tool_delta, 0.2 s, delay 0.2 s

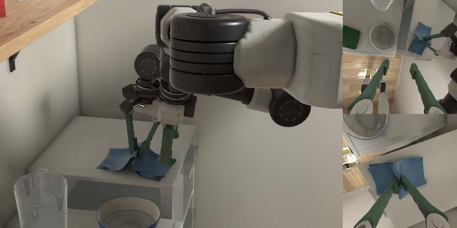R -82 653 1353, -15 99 6, -93 -16 33, 2. L -2 541 1145, -8 91 41, 16 -39 90, 64. Camera 1582, 0 38 93, 100 -1 0

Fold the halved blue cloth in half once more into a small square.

R477493424466502496498 L500500500
